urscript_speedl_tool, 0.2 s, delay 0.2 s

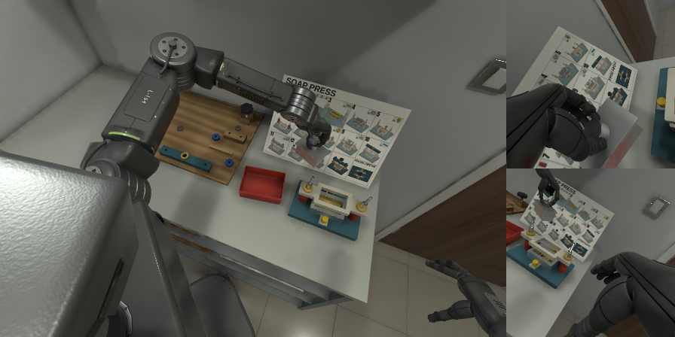R 375 503 53, -21 96 19, 31 -11 94, 81, tips 13 -10 103, 18 89 104, 3 90 105, -11 90 102, -24 88 86. L 210 549 456, -1 100 0, -89 -1 -46, 21, tips 13 -22 104, 20 -55 105, 3 -56 105, -8 -36 47, -18 -35 43. Base. Camera 753, 3 83 55, 100 -4 0

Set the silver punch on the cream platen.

speedl(in_tool([-0.001, -0.002, 0.000, 0.00, 0.00, 0.00]), a=5) # right
rq_move(0) # right
set_thumb([0.000, 0.000, 0.000]) # right
set_index([0.000, 0.000, 0.000]) # right
set_middle([0.000, 0.000, 0.000]) # right
set_ring([0.000, 0.000, 0.000]) # right
set_little([0.000, 0.000, 0.000]) # right
speedl(in_tool([0.213, 0.049, 0.045, 0.00, -0.01, -0.65]), a=5) # left
rq_move(234) # left
set_thumb([0.000, 0.000, 0.000]) # left
set_index([0.000, 0.000, 0.000]) # left
set_middle([0.000, 0.000, 0.000]) # left
set_ring([0.000, 0.000, 0.000]) # left
set_little([0.000, 0.000, 0.000]) # left
set_base([0.000, 0.000, 0.00])
